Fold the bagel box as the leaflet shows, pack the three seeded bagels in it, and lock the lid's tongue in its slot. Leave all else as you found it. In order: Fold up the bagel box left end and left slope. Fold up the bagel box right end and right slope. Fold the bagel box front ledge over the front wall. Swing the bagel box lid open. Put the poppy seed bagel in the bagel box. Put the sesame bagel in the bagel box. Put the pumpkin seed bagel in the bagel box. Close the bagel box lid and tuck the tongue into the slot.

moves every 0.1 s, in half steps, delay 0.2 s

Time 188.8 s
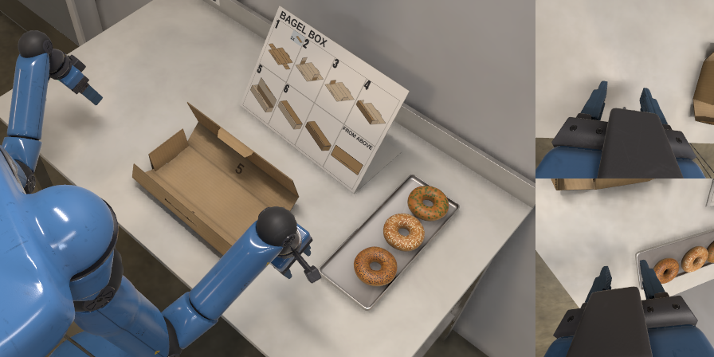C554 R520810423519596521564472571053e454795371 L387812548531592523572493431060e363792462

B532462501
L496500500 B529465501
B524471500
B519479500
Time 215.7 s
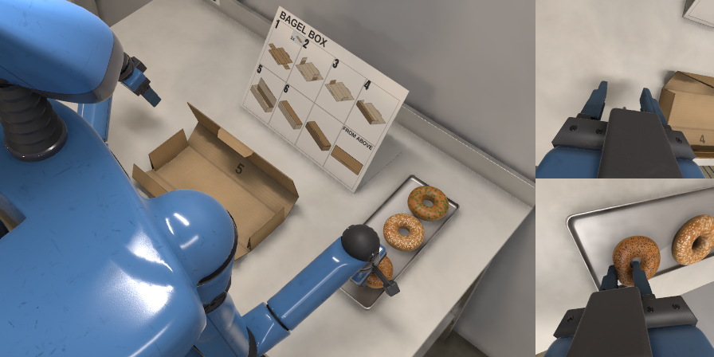C554 R558829426518596521565472571029e486796368 L423812547530592523572494431060e398792461

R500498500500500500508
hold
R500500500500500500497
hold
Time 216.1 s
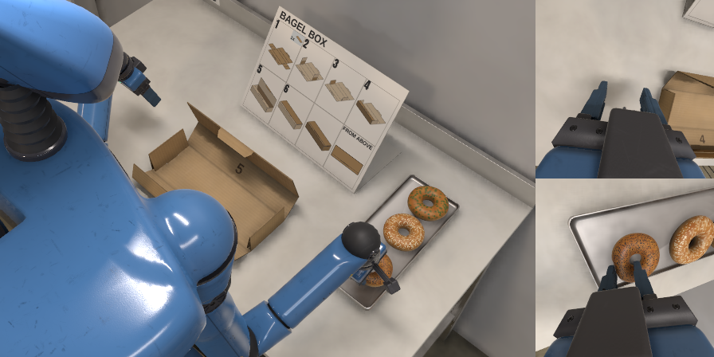C554 R558827426518596521565472571029e486795368 L423812547530592523572494431060e398792461

hold
R500500500500500500508
hold
R500500500500500500497
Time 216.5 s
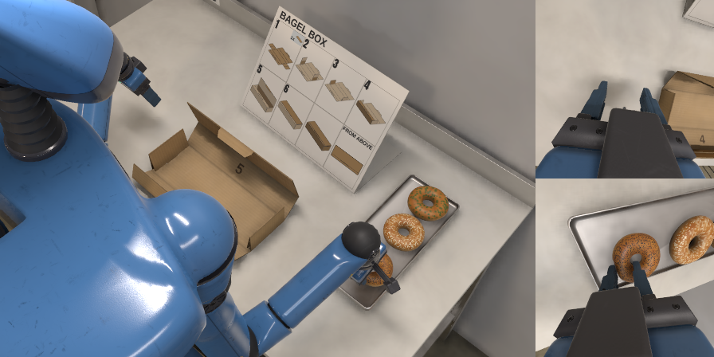C554 R558828426518596521565472571026e486795369 L423812547530592523572494431060e398792461

hold
hold
R500498500500500500497
hold
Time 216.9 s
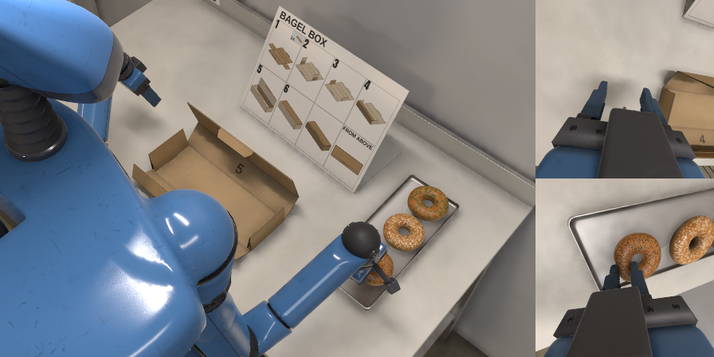C554 R558828426518596521565472571023e486795369 L423812547530592523572494431060e398792461

R500500500501500498497
hold
R498500499500500500497
hold
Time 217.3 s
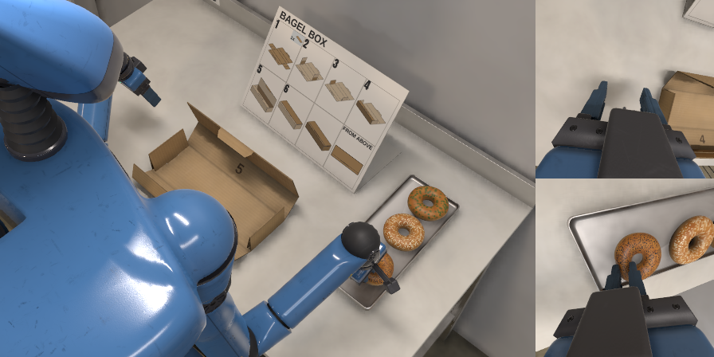C554 R558828426518596521565472571017e486795368 L423812547530592523572494431060e398792461

R500498500500500500497
R502498501496500503529
R501496503492500507500
R499498502488500510500
